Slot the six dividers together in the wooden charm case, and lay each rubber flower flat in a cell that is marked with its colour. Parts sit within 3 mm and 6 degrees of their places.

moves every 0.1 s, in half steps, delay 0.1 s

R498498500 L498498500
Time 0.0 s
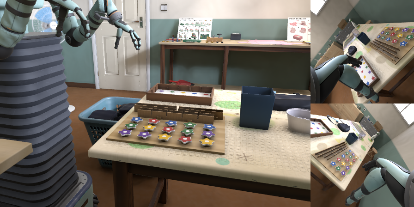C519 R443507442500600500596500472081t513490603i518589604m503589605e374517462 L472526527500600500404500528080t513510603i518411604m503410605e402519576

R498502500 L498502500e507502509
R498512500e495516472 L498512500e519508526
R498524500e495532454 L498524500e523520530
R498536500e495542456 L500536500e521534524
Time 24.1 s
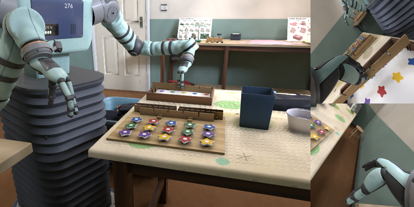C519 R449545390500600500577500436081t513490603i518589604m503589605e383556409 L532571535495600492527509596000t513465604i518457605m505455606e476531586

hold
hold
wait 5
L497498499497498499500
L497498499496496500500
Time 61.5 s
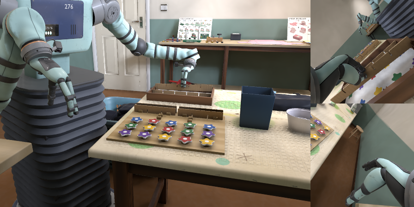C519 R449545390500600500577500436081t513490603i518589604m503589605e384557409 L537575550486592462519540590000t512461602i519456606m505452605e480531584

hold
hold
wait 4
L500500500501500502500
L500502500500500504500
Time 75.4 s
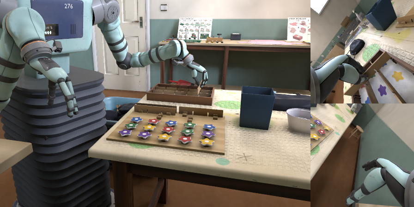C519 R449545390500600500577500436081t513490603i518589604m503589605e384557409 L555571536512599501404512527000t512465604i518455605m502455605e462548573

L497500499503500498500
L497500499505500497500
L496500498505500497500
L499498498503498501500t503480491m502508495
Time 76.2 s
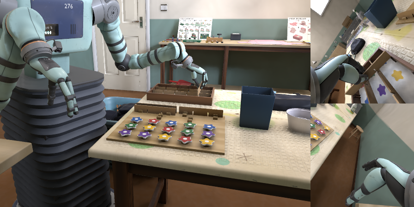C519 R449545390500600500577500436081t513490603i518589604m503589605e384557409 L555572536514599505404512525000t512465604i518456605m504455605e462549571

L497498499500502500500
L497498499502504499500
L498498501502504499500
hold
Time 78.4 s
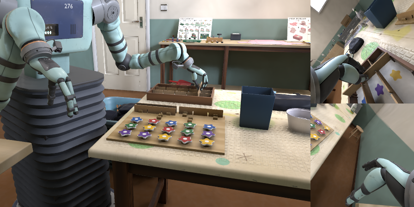C519 R449545390500600500577500436081t513490603i518589604m503589605e384557409 L555574536511599501404510526000t513465604i518456605m504455604e463549572

L498500501498498501500
L498500501
hold
L497498499
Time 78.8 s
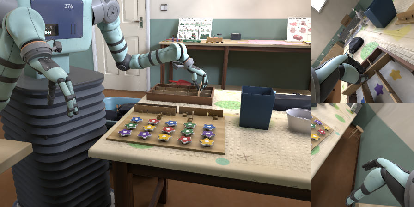C519 R449545390500600500577500436081t513490603i518589604m503589605e384557409 L555575536510599500404510525000t513465604i518456605m504455604e463549572

hold
hold
hold
L498496501497500499500
L497494502496502498500
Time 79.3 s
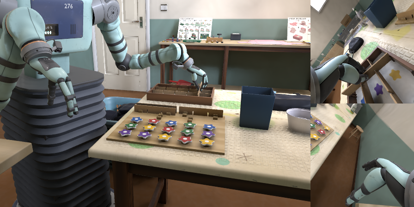C519 R449545390500600500577500436081t513490603i518589604m503589605e384557409 L555575536510599500404510525000t513465604i518456605m504455604e462549572

L497492502497502499500m500508496
L498492501496502500500
hold
L498496501496500500500
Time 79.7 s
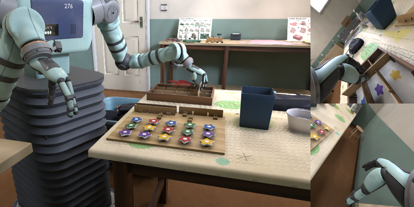C519 R449545390500600500577500436081t513490603i518589604m503589605e384557409 L555574536511599497404511527000t513465604i518456605m503455604e462548573

L498498501496500500500
L501498502496500500500m501507497
L501498502496502500500
L501500502
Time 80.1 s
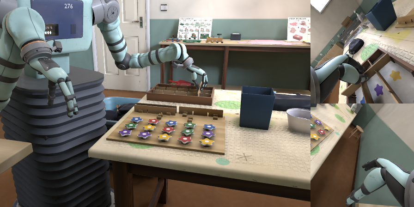C519 R449545390500600500577500436081t513490603i518589604m503589605e384557409 L555574536510599494404512526000t513465604i518456605m503455605e462548573

L500500500498500501500
L498500501497498502500
L497500502
L497500502497498499500
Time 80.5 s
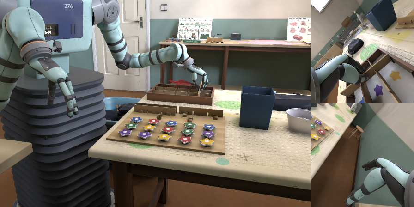C519 R449545390500600500577500436081t513490603i518589604m503589605e384557409 L555575536509599492404511526000t513465604i518455605m503455605e462548573

hold
L498500501498500501500
hold
hold
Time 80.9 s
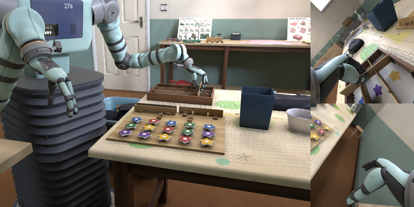C519 R449545389500600500577500436081t513490603i518589604m503589605e384557409 L555575536509599491404512526000t513465604i518455605m503455605e462548573

hold
L498496501
L498494501498500501500
L500494500497500502500
L500494500497502502500
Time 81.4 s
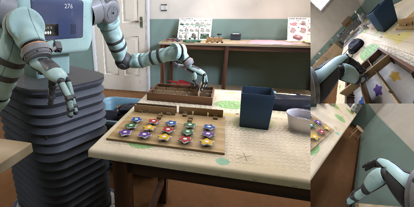C519 R449545390500600500577500436081t513490603i518589604m503589605e384557409 L555574536508599490404511526000t513465604i518455605m503455605e462547574

L500494500497502502500
L500494500497500502500
L500494500494500501500
Le500504496
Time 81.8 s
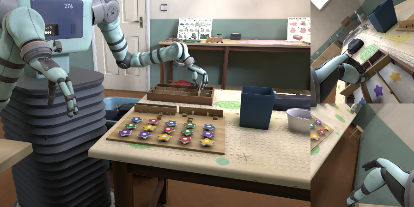C519 R449545390500600500577500436081t513490603i518589604m503589605e384557409 L555574536507599487404510526000t513465604i518455605m503455605e463547574

L497496499
hold
hold
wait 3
L497500499501500497500
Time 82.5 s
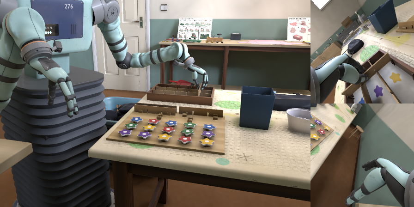C519 R449545390500600500577500436081t513490603i518589604m503589605e384557409 L556574536507599486404510526000t513465604i518455605m503455605e463547574

L497504499
L497504499501500497500
L497504499
L496504500502502499500
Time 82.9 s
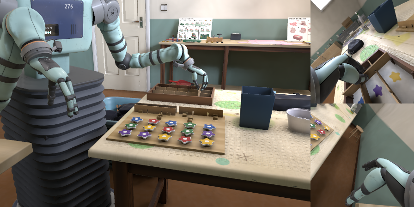C519 R449545390500600500577500436081t513490603i518589604m503589605e384557409 L555575536509599486404512526000t513465604i518455605m503455605e461548573

L496506500
L497506499
L497504499
L497506499
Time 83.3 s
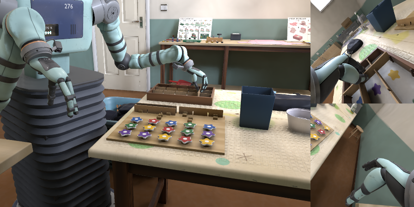C519 R449545390500600500577500436081t513490603i518589604m503589605e384557409 L555577536508599487404512527000t513465604i518455605m503455605e461548573

L497506499
L497504499
L497502499t502481491m501508496
L497502499
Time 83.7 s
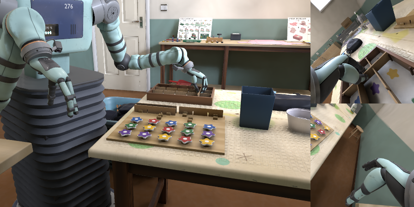C519 R449545390500600500577500436081t513490603i518589604m503589605e384557409 L555579536509599487405512527000t513465604i518455605m503455605e461549572

hold
L498498501
hold
hold
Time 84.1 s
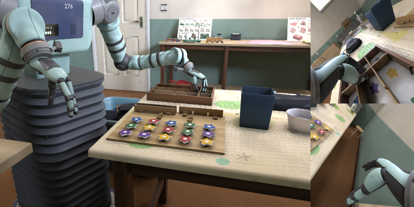C519 R449545390500600500577500436081t513490603i518589604m503589605e384557409 L555579536508599487404512527000t513465604i518455605m504455605e461549572

hold
L498498501
L498500501
hold
L498502501
hold
L498496501
hold
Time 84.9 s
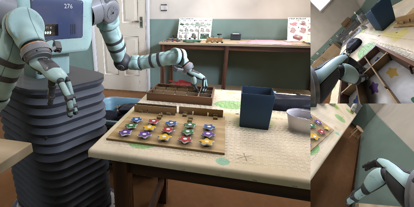C519 R449545389500600500577500436081t513490603i518589604m503589605e384557409 L555579536509599487405512527000t513465604i518455605m504455605e461549572

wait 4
Lt501487495i499509497m500506497
Lt500496499i500503499m500502499
Lt500501500i500499500m500499500
Lt500501500i500499500m500499500
Lt500501500i500498500m500498500
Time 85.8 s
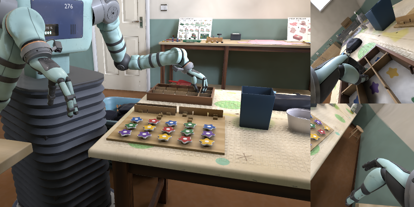C519 R449545390500600500577500436081t513490603i518589604m503589605e384557409 L555579536509599487404512527001t513467604i518453606m504453605e461549572

Lt500502500i500498500m500498500
Lt500505500i500495500m500495500
Lt500505500i500496500m500496500
hold
hold
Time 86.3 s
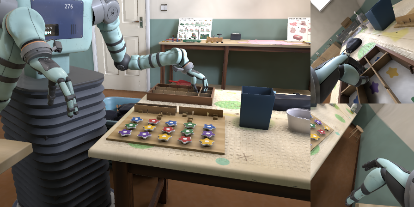C519 R449545390500600500577500436081t513490603i518589604m503589605e384557409 L555580536508599487404512527010t512472604i518449606m504449605e460549572

hold
L497494499
L497492499
L499488498
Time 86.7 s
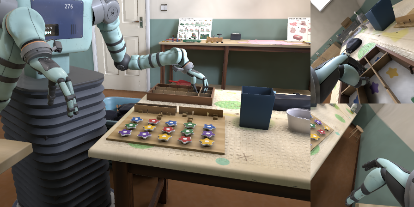C519 R449545390500600500577500436081t513490603i518589604m503589605e384557409 L555579536509599487404512527011t513472604i518448606m504448605e461549573

L499482498
L498474501
L498470501
L497480499
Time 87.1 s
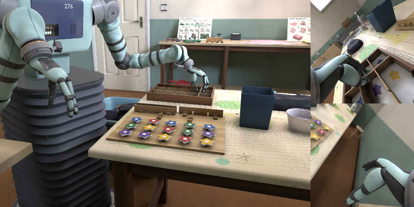C519 R449545390500600500577500436081t513490603i518589604m503589605e384557409 L555575536509599487404512527011t513472604i518448606m504448605e462547574

hold
hold
L492488493502508499500
L482480485502516499500
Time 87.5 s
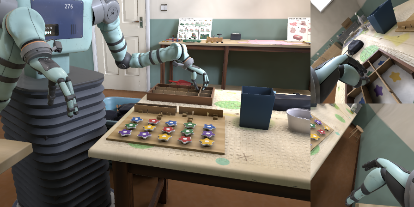C519 R449545390500600500577500436081t513490603i518589604m503589605e384557409 L555573536508599487405512530011t513472604i518448606m504448605e462547575

L473478476502522499500
L467478471502528499500
L465484467504532500500
L466492464504532500500
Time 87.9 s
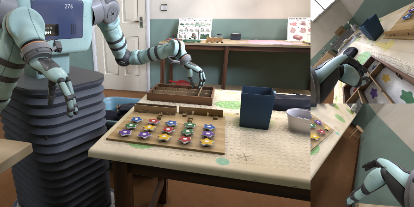C519 R449545390500600500577500436081t513490603i518589604m503589605e384557409 L548570529507599488413512548011t513472604i518448606m504448605e462543579

L466496464502530499500e501494506
L464498465502530499500
L462498466503532501500
L465496467503532501500
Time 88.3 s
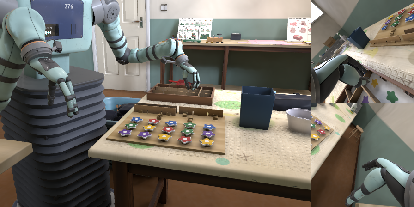C519 R449545390500600500577500436081t513490603i518589604m503589605e384557409 L540570522505599490427511567011t513472604i518448606m504448605e462541581

L465496467503530501500e509494504
L467496466503530501500
L466496464502530499500
L464496465502532499500
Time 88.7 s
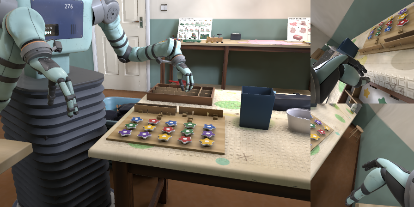C519 R449545390500600500577500436081t513490603i518589604m503589605e384557409 L533570514503600491444509583011t513472604i518448606m504448605e464540582

L465494467503532501500
L465496467503530501500
L462496466503530501500e518498495
L462496466503530501500
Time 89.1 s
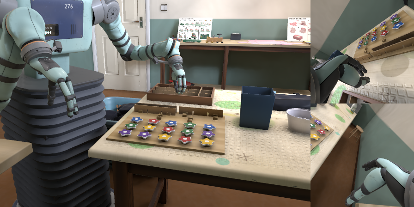C519 R449545390500600500577500436081t513490603i518589604m503589605e384557409 L525569506501600493466507594011t513472604i518448606m504448605e468538583

L464496465503530498500
L464498465503530498500
L464498465503532501500
L464496465503532501500e531500487
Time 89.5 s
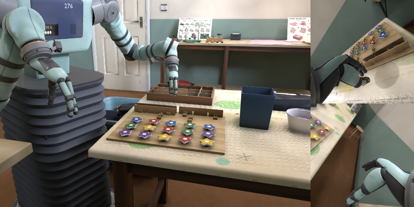C519 R449545390500600500577500436081t513490603i518589604m503589605e383557409 L518570499501600496489504599011t513472604i518448606m504448605e473537581

L465494467503530501500
L467496466503530501500
L466496464503530501500
L465496463503530501500
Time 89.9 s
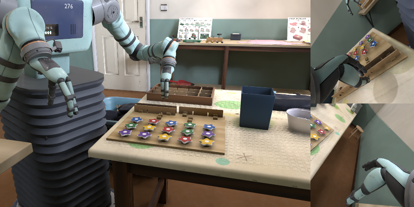C519 R449545390500600500577500436081t513490603i518589604m503589605e384557409 L510569491500600499512501599011t513472604i518448606m504448605e481537578

L463504464502524499500e523514468
L463512464502518499500
L469514470
L476512479
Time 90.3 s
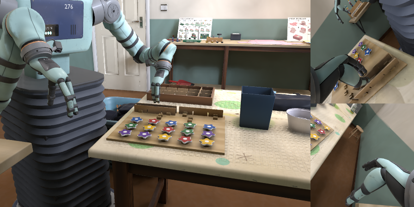C519 R449545389500600500577500436081t513490603i518589604m503589605e384557409 L503572483500600500526500597011t513472604i518448606m504448605e484540572

L485506490
hold
hold
hold
hold
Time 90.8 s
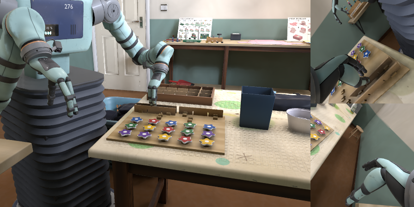C519 R449545390500600500577500436081t513490603i518589604m503589605e384557409 L501573482500600500526500597011t513472604i518448606m504448605e483541571

L498500501
L500504500
L500508500
L500508500498502501500
L498508501
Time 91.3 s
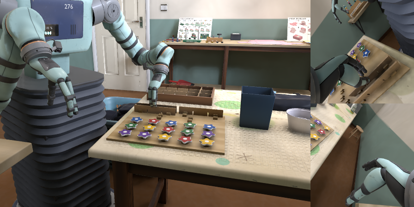C519 R449545389500600500577500436081t513490603i518589604m503589605e384557409 L501575482500600500526500597011t513472604i518448606m504448605e483542570

L498508501e492508493
L500508500
L499508498
L497508499
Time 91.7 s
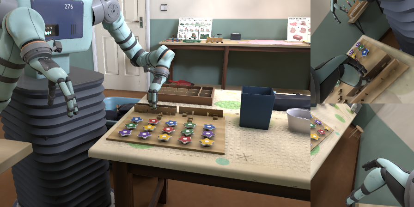C519 R449545390500600500577500436081t513490603i518589604m503589605e384557409 L502577482499600499526501596011t513472604i518448606m504448605e481544570

L498504501
hold
hold
Lt500499500i500502500m500501500
Lt500495500i500506500m500505500
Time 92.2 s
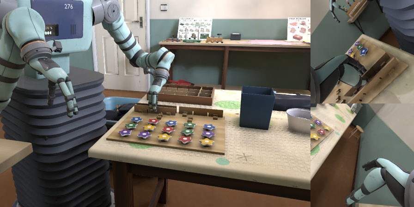C519 R449545390500600500577500436081t513490603i518589604m503589605e384557409 L502579482500600499526501596011t513472604i518449606m504448605e480544570

Li500506500
Lt500495500i500507500m500505500
Lt500495500i500506499m500505500
Lt500498500i500503499m500505500
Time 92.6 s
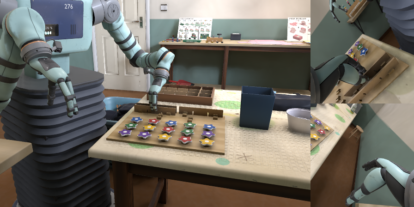C519 R449545389500600500577500436081t513490603i518589604m503589605e384557409 L502579482500600499526501596001t513468605i518455606m504454606e480544570

Lt501494498i499506498m500501499
Lt502485494i499510496m500502498
Lt503478489i498515493m500505496
hold
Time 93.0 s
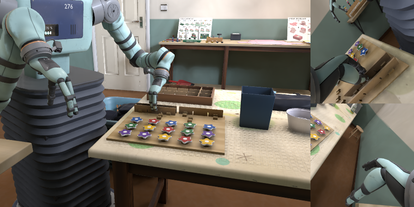C519 R449545389500600500577500436081t513490603i518589604m503589605e384557409 L502579482500600499526501596000t513466604i519456606m504455605e480544570

Lt502479491i497516493m500507497
Lt501479491m500506497
L498494501
L500490500
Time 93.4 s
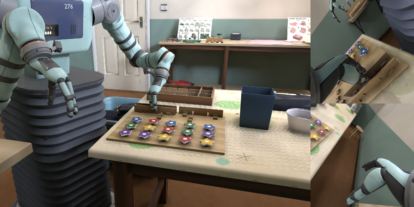C519 R449545389500600500577500436081t513490603i518589604m503589605e384557409 L501578482500600499526501596000t512466604i517456606m503456605e480544570

L500482500
L498476501
L498470501
L497466499
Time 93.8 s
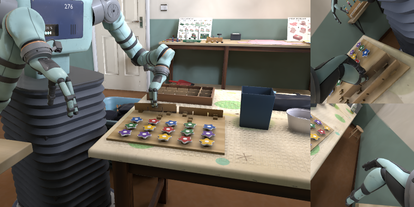C519 R449545389500600500577500436081t513490603i518589604m503589605e384557409 L502574482500600499526501596000t512466604i517456606m503456605e483542570

L503464505501498502500e516486504
L509464516
L519474529500486500500
L525488539499472498500
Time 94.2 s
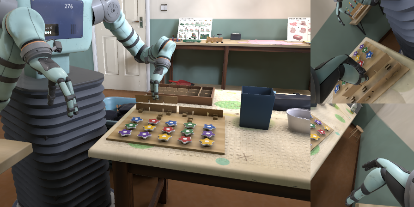C519 R449545389500600500577500436081t513490603i518589604m503589605e384557409 L504567485499600500521501598000t512466604i517456606m503456605e485538574

L527496542499466498500
L527498542499464498500e456502528
L528498544499464498500
L528496544499466498500
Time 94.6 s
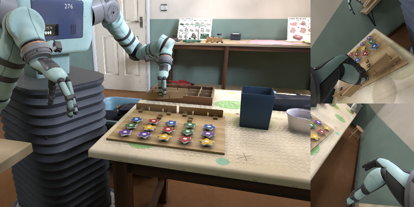C519 R449545390500600500577500436081t513490603i518589604m503589605e384557409 L511567495500600498495502600000t512466604i517456606m503456605e476537581

L527496542499466498500
L526500545499464498500e455504514
L526500545499464498500
L525498543499464498500
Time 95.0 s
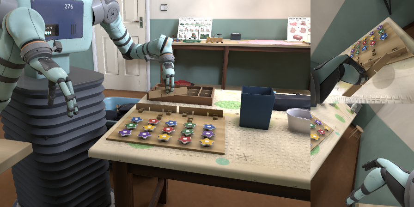C519 R449545390500600500577500436081t513490603i518589604m503589605e384557409 L517567505501600497468503595000t512466604i517456606m503456605e467537585

L527498542499464498500
L527498542501464497500e468508500
L527498542501464497500
L527496542499464498500
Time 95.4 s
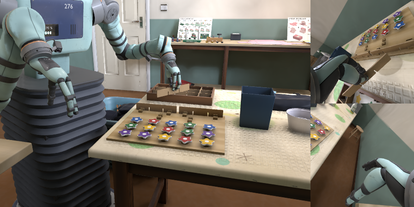C519 R449545390500600500577500436081t513490603i518589604m503589605e384557409 L524567514503600497443504582000t512466604i517456606m503456605e459538586

L527496542499464498500
L527496540499466498500e481512490
L528496541499466498500
L529498543502464499500
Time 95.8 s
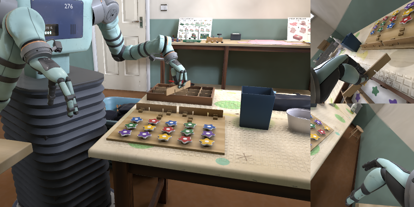C519 R449545390500600500577500436081t513490603i518589604m503589605e384557409 L530567524504600496424505564000t512466604i517456606m503456605e455539584

L529498543502464499500
L529496543499464498500
L528498544499464498500e492518482
L527502542501466497500
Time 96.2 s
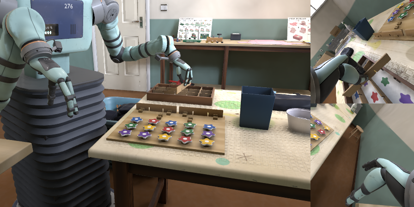C519 R449545390500600500577500436081t513490603i518589604m503589605e384557409 L537567534505600497409506541000t512466604i517456606m503456605e453542582

L523508535501474497500
L517514525499482498500
L508510514500490500500
hold
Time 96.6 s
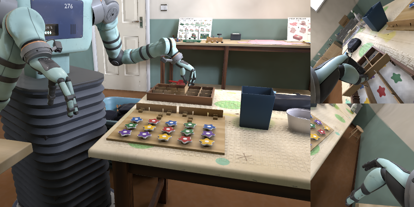C519 R449545390500600500577500436081t513490603i518589604m503589605e384557409 L542570540506600497404506527000t512466604i517457606m503456605e453544580

L497498499502500499500
hold
hold
L498498501499500498500t502479490m501505498
